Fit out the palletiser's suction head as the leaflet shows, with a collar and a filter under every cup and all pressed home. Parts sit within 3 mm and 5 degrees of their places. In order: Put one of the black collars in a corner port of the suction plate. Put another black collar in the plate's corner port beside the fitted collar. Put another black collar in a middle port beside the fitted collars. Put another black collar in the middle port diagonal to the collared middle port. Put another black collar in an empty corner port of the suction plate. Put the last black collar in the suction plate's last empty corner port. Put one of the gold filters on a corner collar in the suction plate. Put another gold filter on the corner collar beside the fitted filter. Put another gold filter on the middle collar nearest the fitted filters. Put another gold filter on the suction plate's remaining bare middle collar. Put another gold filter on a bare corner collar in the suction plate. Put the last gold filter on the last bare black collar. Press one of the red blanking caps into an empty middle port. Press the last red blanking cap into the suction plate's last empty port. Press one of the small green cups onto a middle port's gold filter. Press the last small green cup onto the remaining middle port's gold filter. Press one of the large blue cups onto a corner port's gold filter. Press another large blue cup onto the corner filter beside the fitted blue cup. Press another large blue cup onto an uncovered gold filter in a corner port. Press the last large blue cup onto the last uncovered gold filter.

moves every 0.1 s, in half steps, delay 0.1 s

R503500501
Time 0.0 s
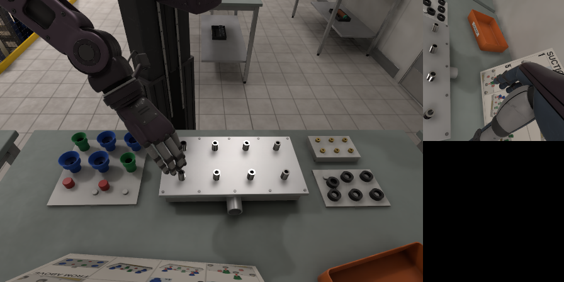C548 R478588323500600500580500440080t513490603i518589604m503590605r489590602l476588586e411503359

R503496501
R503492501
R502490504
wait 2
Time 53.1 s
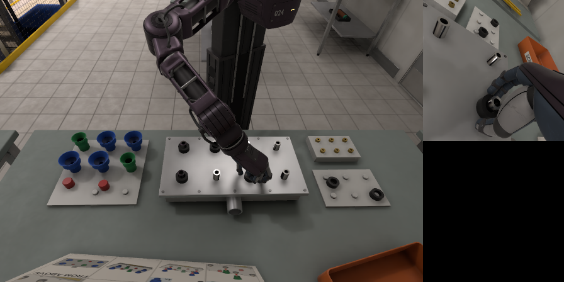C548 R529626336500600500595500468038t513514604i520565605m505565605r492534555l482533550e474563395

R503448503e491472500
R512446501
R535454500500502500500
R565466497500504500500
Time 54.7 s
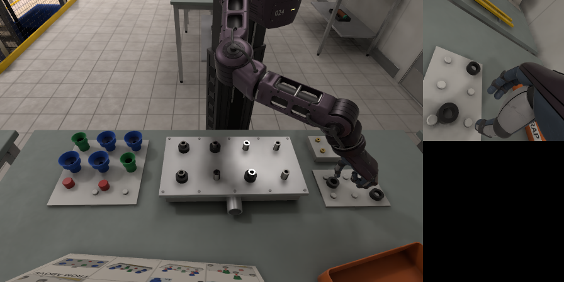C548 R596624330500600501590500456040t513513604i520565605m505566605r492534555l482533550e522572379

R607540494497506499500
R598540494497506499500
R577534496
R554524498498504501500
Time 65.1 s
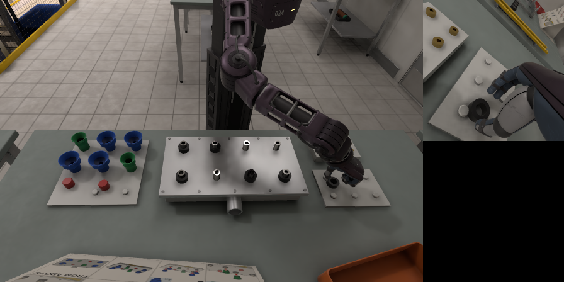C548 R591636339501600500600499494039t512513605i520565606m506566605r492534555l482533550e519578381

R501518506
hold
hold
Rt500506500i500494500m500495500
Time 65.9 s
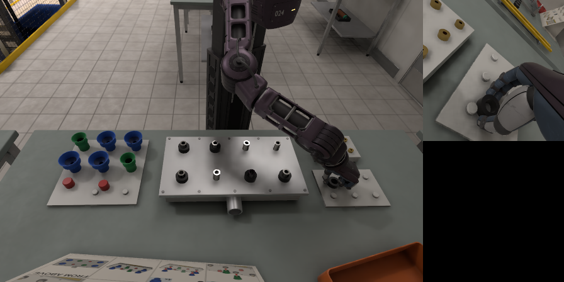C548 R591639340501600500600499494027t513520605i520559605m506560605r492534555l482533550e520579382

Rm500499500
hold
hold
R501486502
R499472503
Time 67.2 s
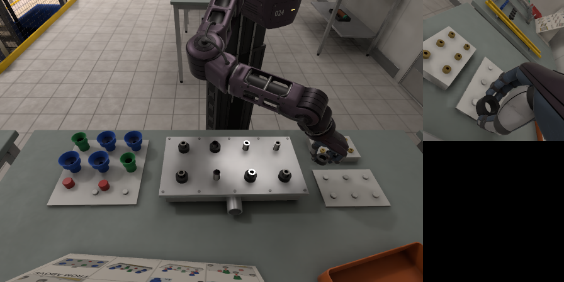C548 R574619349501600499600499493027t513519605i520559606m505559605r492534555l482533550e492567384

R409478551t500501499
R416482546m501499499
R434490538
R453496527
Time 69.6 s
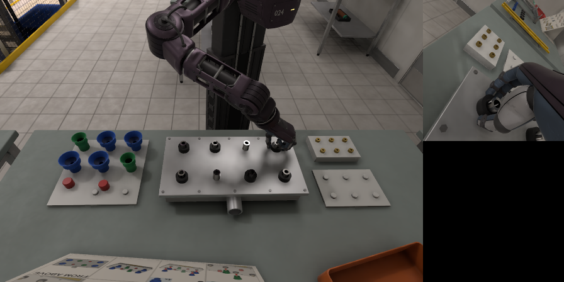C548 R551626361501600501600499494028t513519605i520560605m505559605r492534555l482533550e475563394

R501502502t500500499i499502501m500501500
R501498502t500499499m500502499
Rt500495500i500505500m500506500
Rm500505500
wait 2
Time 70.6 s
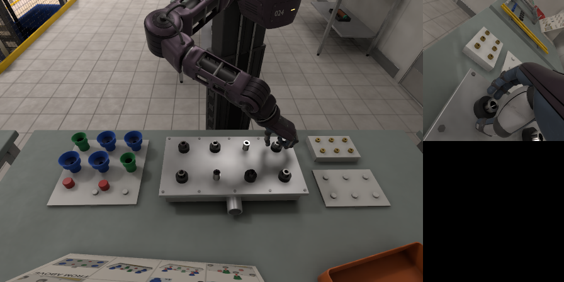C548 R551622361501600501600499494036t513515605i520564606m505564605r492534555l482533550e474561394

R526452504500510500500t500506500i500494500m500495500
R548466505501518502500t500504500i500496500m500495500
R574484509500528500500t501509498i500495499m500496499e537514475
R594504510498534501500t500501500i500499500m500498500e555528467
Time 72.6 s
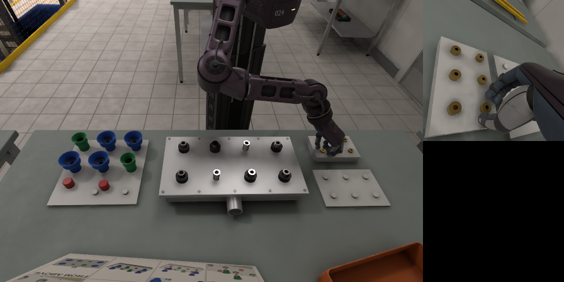C548 R591636366501600500583499445022t513522605i520557606m505557605r492534555l482533550e505584387

hold
Rt500505500i500494500m500495500
hold
Ri500494500m500495500
Rt500506500i500494500m500495500
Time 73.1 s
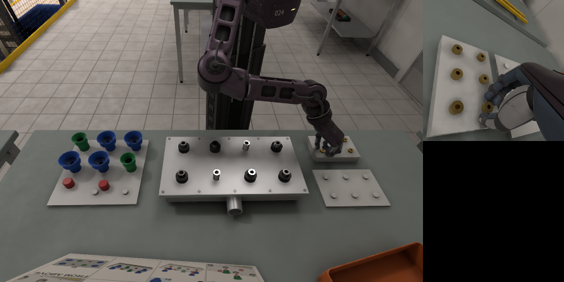C548 R591635367501600500583499445015t512524605i520552606m505553605r492534555l482533550e505584387

Rt500506500i500494500m500495500
Rt500506500i500493500m500495500
Rt500504499i500497499m500499499
Rt501509497i499496498m500497498r500500499l500500499
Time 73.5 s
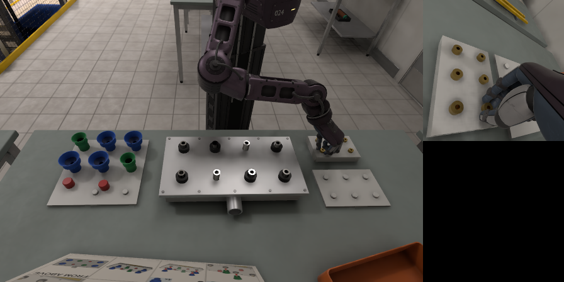C548 R591635367501600500583499445009t512526606i521547607m506549606r492534555l482533550e505584387

Rt501512496i498495497m499496498r500500497l500500498
Ri499497498
Ri499498498m500496498l501500498
Ri499498498r500500498l501500498
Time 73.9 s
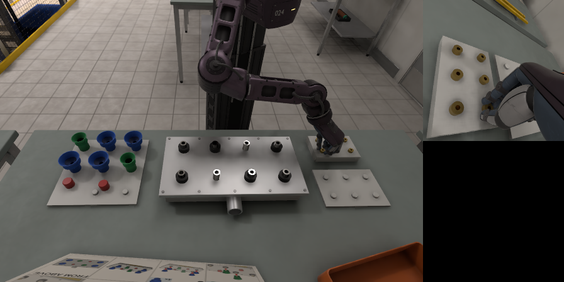C548 R591635367501600500583499445007t512527605i520545606m505549605r492534552l482533548e505584387

Ri499498498r500500498
Rt502511497i499498498r500500498l500500498
R500496500i499498498r500500498l500500498
R500484500i500498498r500500498
R500470500t502510497i500498498m499497499r500501498l500501499
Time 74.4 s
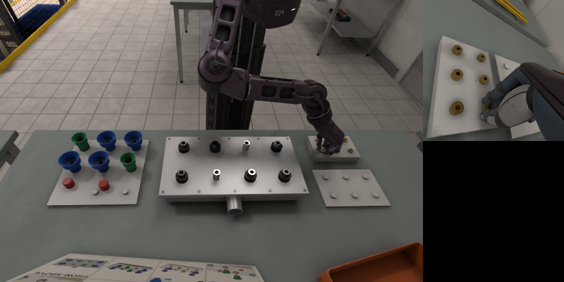C548 R591635367501600500583499445007t512527605i519545606m506549605r492534550l483533545e505584387

R498460501t502508498i500499498
R486450498
R468436492i499497498m500497499
R443432484r499501500
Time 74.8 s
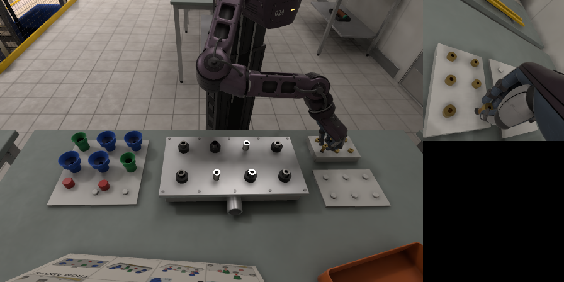C548 R590627366501600500583499445007t513528605i520547606m505549605r492535548l482534544e501579385

R420438477
R402448471t501508497i499495498m500496498e410434514
R395460470t501509497l500501500
R392470469t501510497m500495498r500500499l500501499
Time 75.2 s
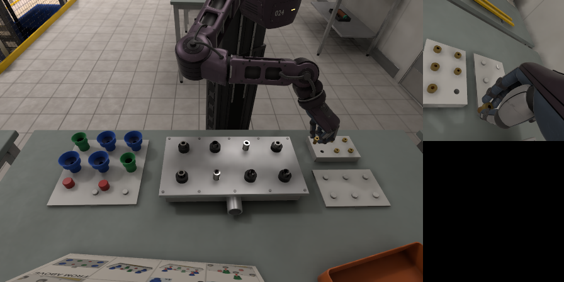C548 R574616361501600499583499445007t513528605i520546606m505549605r491536548l482534544e485567388

R389476468i498495498
R387480467t500507499i499496499m500497499
R389484466t500506498
R389490466r500500501l500500501
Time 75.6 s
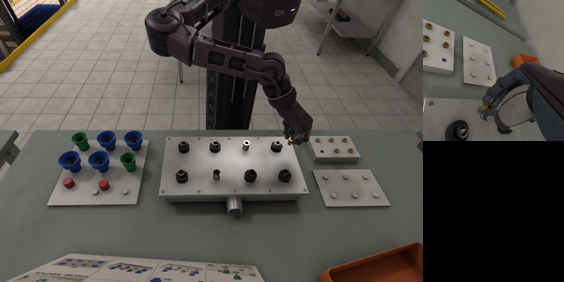C548 R552611354501600499583499445007t513528605i520547606m505549605r491535548l482535543e470556396

R389492466t501507498
R387494467
R387496467501500502500t501508498i498496498m500496498
R387498467
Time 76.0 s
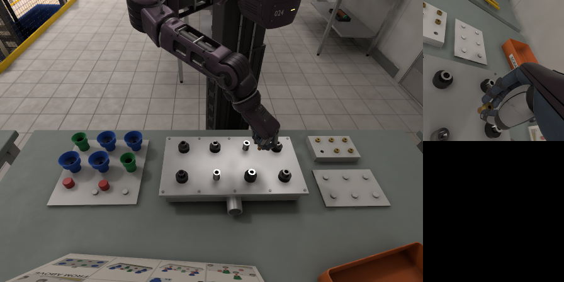C548 R530610348501600500583499445007t512528605i521546606m505549605r491535549l482535544e462548404

R386500465t501509498m500495498r500500499
R389502466t501510497i499495498l500500499
R389504466r500501499
R391508467
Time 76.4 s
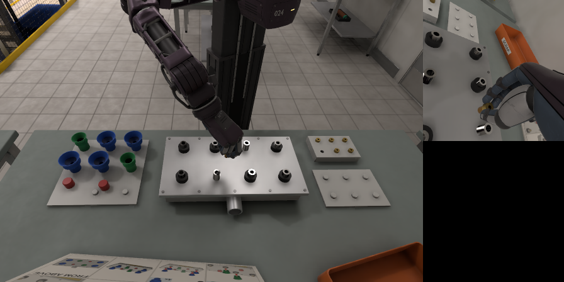C548 R507610341501600500583499444007t512528605i520546605m505549605r491535548l481535544e459543408

R396510468
R412508474
R432508480
R460504489
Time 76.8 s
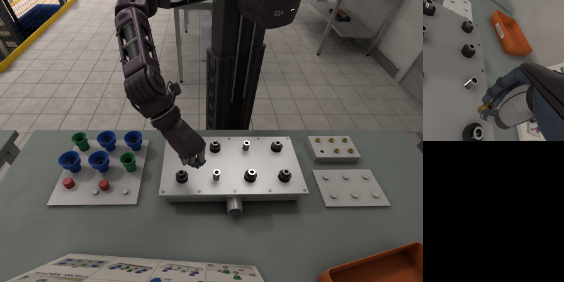C548 R488612335501600500583499445007t512528605i520546605m505549605r491536548l481535543e460545407

R483502497
hold
hold
R503498501
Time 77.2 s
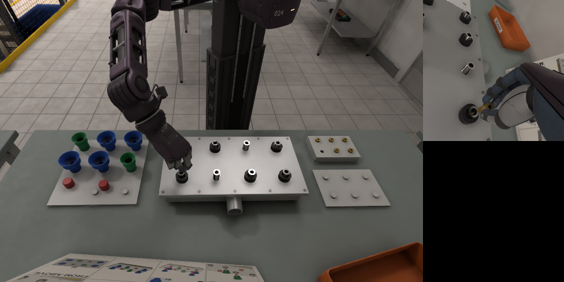C548 R484613334500600500583500445007t512528605i520546605m505549605r491536548l481535543e460546407

hold
R504500505493500503500
R507504510485500507500
R505506511485500507500
R504508509489500505500
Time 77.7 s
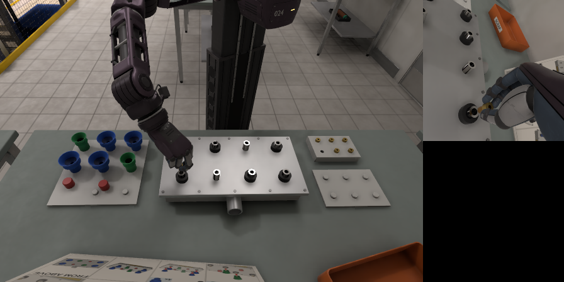C548 R484613335497600493583498445007t512528605i520546605m505549605r491536548l481535543e459543409

R502512504
R503518501
R503520501
R503522501
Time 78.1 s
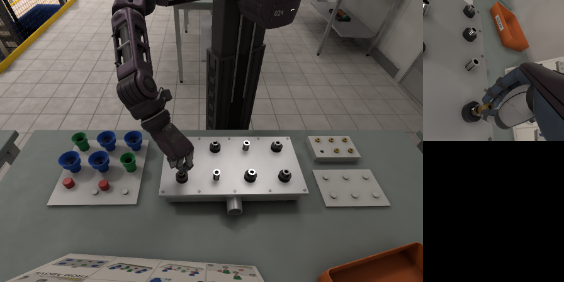C548 R484617335496600491583498445007t512528605i520546605m505549605r491536548l481535543e459544409

R503522501
R503522501
Rt501509497m500494497r500500499
R501504502
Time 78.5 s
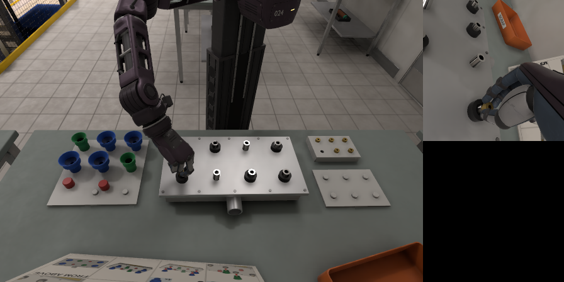C548 R485620335496599491583498445007t512528604i520546605m505549605r491536547l481535543e460545408

hold
R501502502
hold
R501496502
R501486502
R503474501
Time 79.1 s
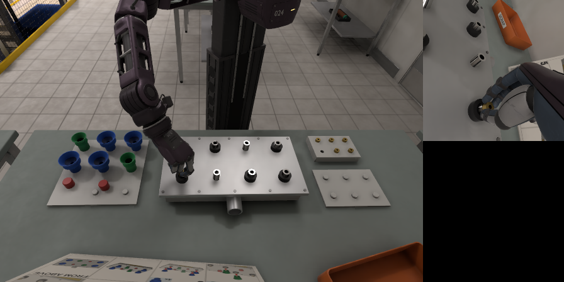C548 R484620335496600491583498445007t512528604i520546605m505549605r492536547l481535543e459545408

R503466501
R501466502
R499470498
R500480496
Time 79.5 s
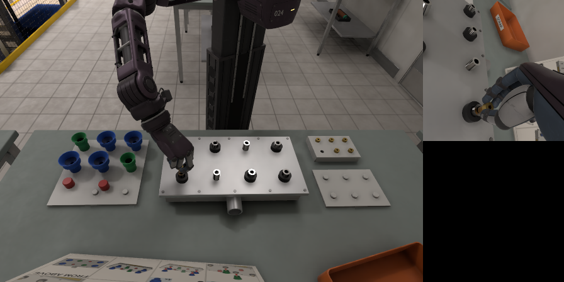C548 R484614335496599491583498445007t512528604i520546605m505549605r492536547l481535543e458543410

R501490497
hold
hold
hold
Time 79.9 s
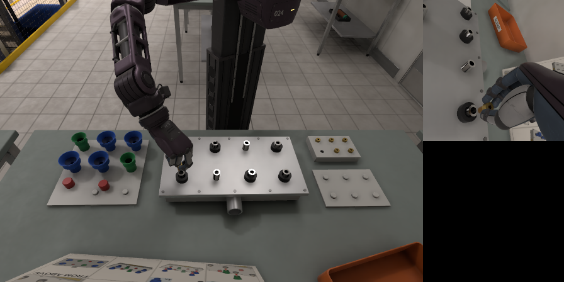C548 R484613335496600491583498445007t512528604i520546605m505549605r492536547l481535543e458542410

hold
R503498501
R504498500
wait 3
R503504503
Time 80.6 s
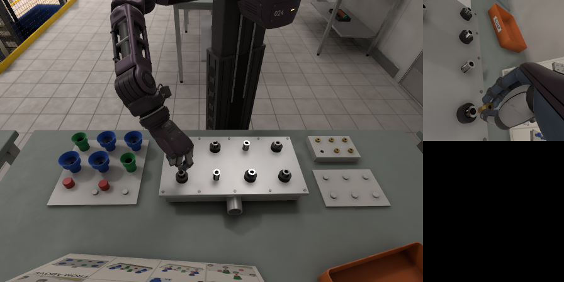C548 R484613334496600491583498445007t512528604i520546605m505549605r492536547l481535543e458542410

R504510505
R504516505
R503518503
R503520503
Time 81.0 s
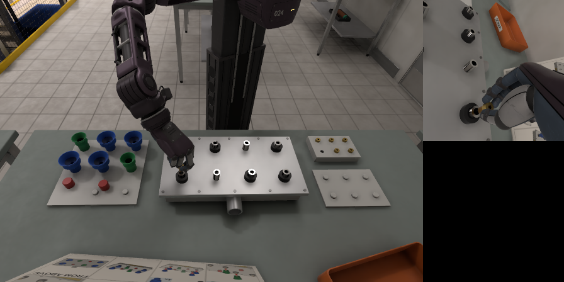C548 R485615335496599491583498445007t512528604i520546605m505549605r492536547l481535543e459543409

R503520501
R501520502
R501520502
hold
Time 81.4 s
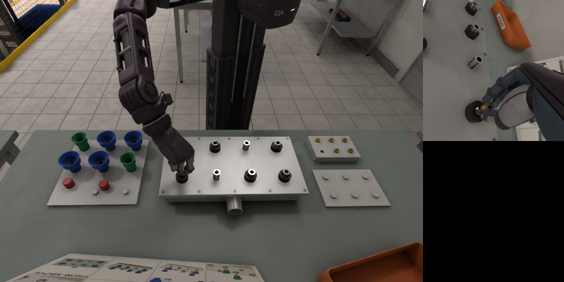C548 R485619335496600491583498445007t512528604i520546605m505549605r492536547l481535543e459545408

R503506501
hold
hold
hold
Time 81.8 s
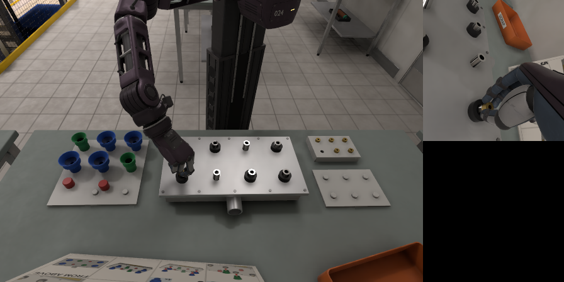C548 R485620335496600491583498445008t512527604i520546605m505549605r492536547l481535543e460545408

R503498501t501504499i499497499m500497499
Rt499500500i500499500m500499500
Rt500498500i500502500m500502500
Rt500498500i500503500m500503500
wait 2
Rt500498500i500507500m500503500r500500501l500500501
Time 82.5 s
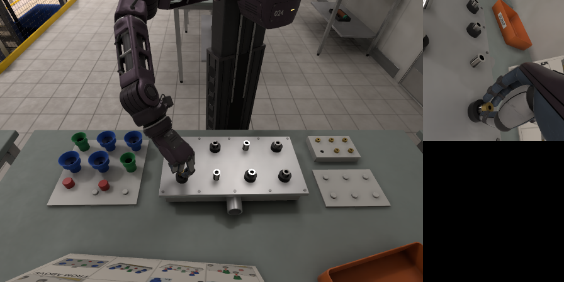C548 R485620335496600491583498445013t512525605i520549605m505552605r492536547l481535543e460545408

Ri500506500m500503500r500498505l500500503
Rr500499504l500499503
Rr500497504l501498505
R503492501t501499500m500501500r500498503l501498503
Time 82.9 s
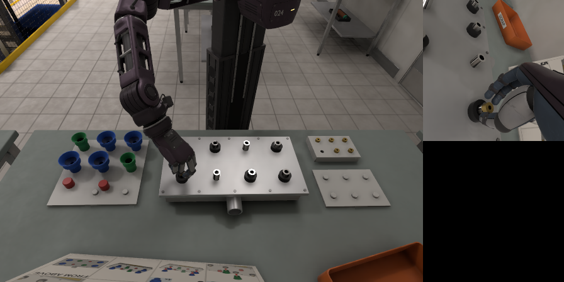C548 R485620335496600491583498445019t512524605i520555605m505555605r492534551l481534547e460545408

R503482501r500499503l501499502
R501472502l500500501
R501468502l500500501
R503458501r500500501l500500501
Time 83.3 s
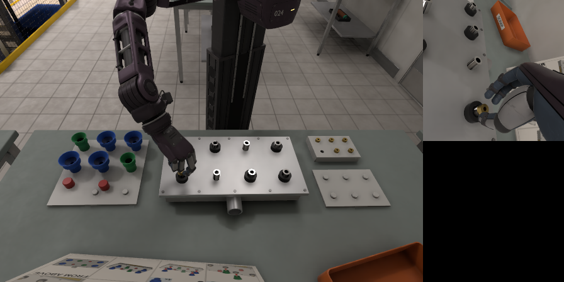C548 R484616335496600491583498445020t513523604i520555605m505556605r492533554l482533549e459543409

R503446501502500499500
R502442499507500497500r500501501
R502448499511500495500
R502470499513500494500
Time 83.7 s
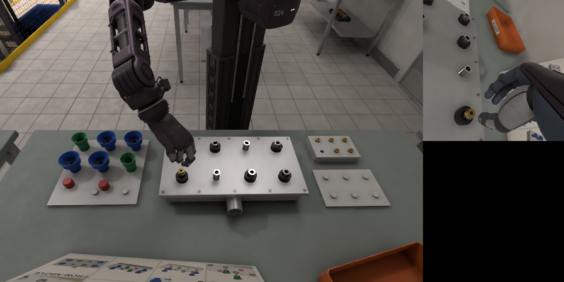C548 R485606335498600495583499445020t513523604i520555605m505556605r492534555l482533550e458541410

R502498499511500495500
R502512499
R503510501504500498500
hold
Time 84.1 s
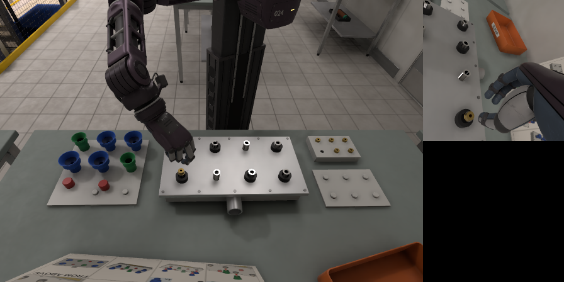C548 R485606335501600500583499445020t513523604i520555605m505556605r492534555l482533550e459542409

hold
R503498501
R505498502t500499500i500501500m500501500
R521490508
R540482517
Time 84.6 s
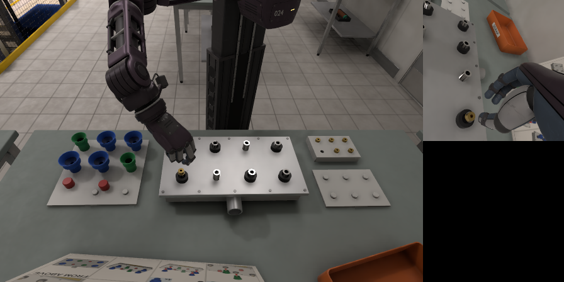C548 R486606335501600500583500445021t513522604i520556605m505556605r492534555l482533550e459542409

R572482529
R596490538
R614500545
R619506546
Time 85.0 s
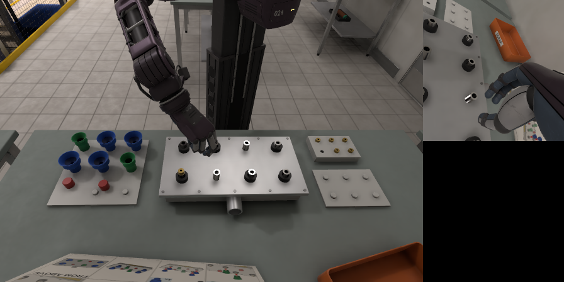C548 R502604342500600500583500445022t513522605i520556605m505557605r492534555l482533550e458539411

R619512546
R620514547
R620518547
R619518546
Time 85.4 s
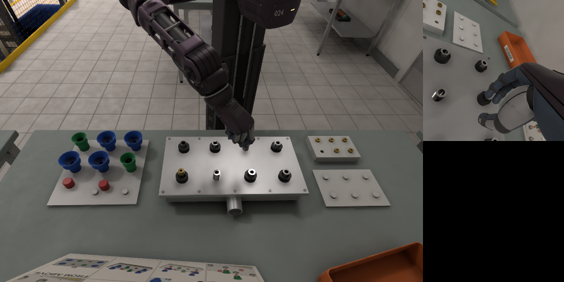C548 R525607351500600500583500445022t513522605i520556605m505557605r492534555l482533550e460543407

R619522546
R616524545e540558456
R617528546
R614528545
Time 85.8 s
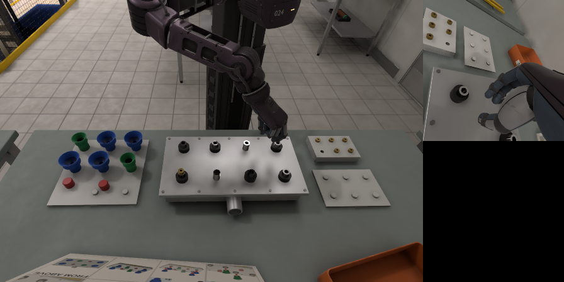C548 R547611359500600500583500445022t513522605i520556605m505557605r492534555l482533550e468555399

R614534545
R612536544
R613542546
R610544545
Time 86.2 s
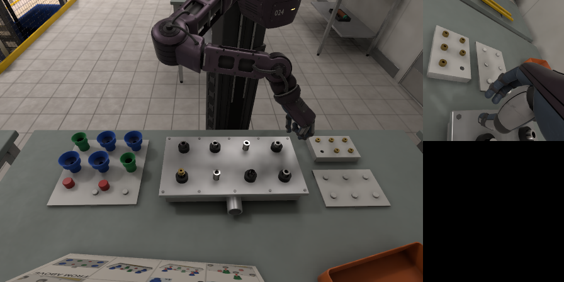C548 R569619368500600501583500445022t513522605i520556605m505557605r492534555l482533550e483570391

R606546542
R597546540e589562489
R576542534
R554530522
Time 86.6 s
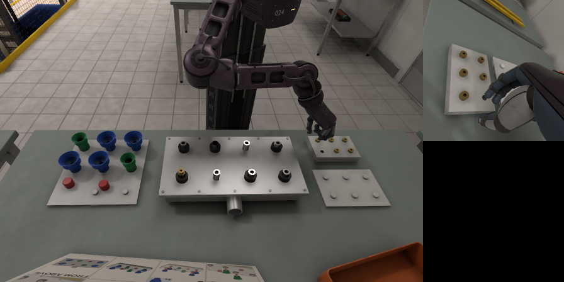C548 R587627375500600501583500445022t513522605i520556605m505557605r492534555l482533550e500583388

R527516512
hold
hold
R501500502
hold
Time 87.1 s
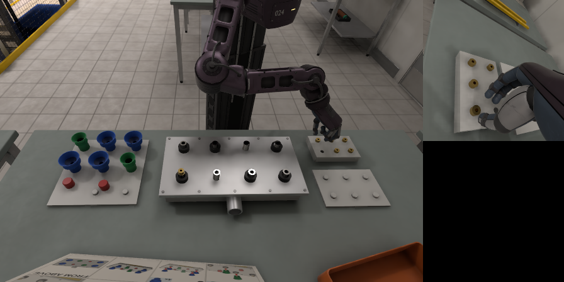C548 R591630376501600500583500445022t513522605i520556605m505557605r492534555l482533550e503585388

R502506504
R503518507
R504526509
R504530509
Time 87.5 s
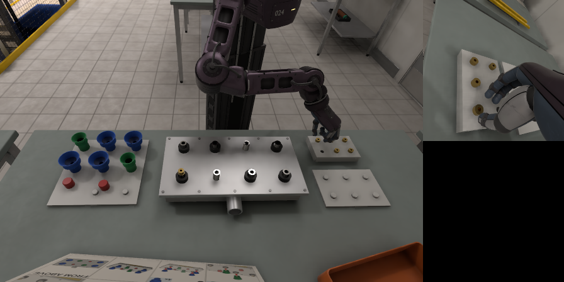C548 R591633377500600500583500445022t513522605i520556605m505557605r492534555l482533550e504587389

R502522505
R502512504
hold
R501500502
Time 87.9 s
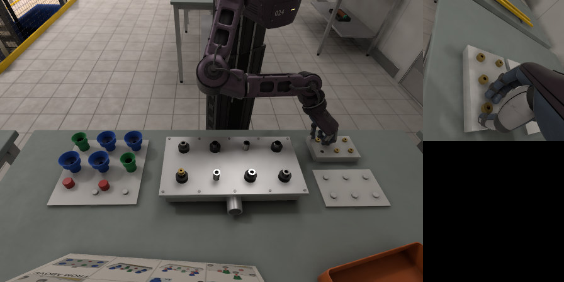C548 R591636378501600500583500445022t513522605i520556605m505557605r492534555l482533550e504588390

Rt500505500i500494500m500495500
hold
Rt500505500i500494500m500495500
Rt500505500i500494500m500495500
Rt500505500i500494500m500495500
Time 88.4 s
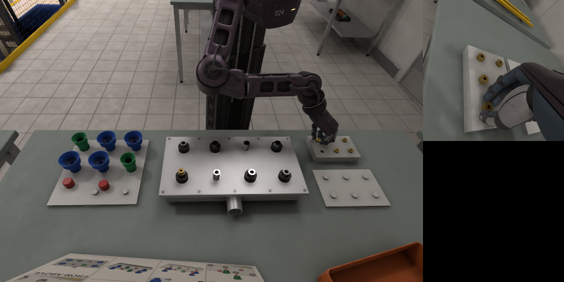C548 R591635378501600500583500445011t513527605i520549606m505551605r492534555l482533550e504588390

Rt500501500i499493500m500494500
Rt500505499i499497499m500498499
Rt501510497i499497498m500497498r500500498l501500498
Rt501512496i499497497
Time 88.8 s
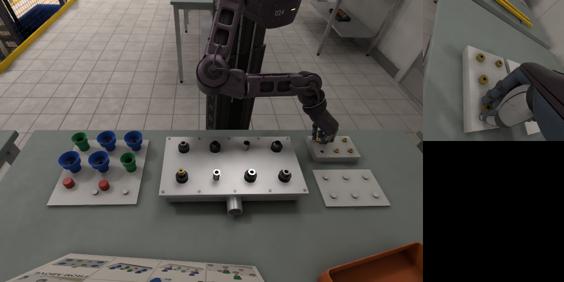C548 R591635378501600500583500445008t512526605i520545606m505549606r492534555l482533549e504588390

Rm500497498r500500498
Rt501508498i499498498m500498499r500500498l500500498
Rt501506498m500496498r500500498
Rr500500498l500500498
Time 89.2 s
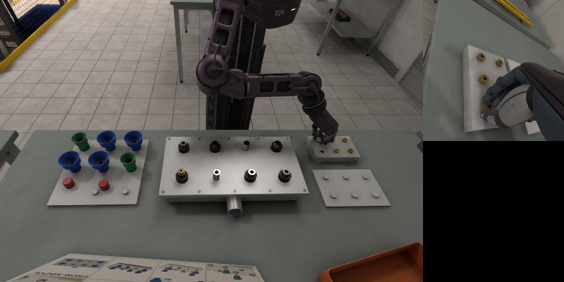C548 R591636378501600500583500445008t513528605i520548606m506550605r492534552l482533547e504588390

R503498501r500500498l500501498
R503486501
R503474501
R498462501r500501499l500501499
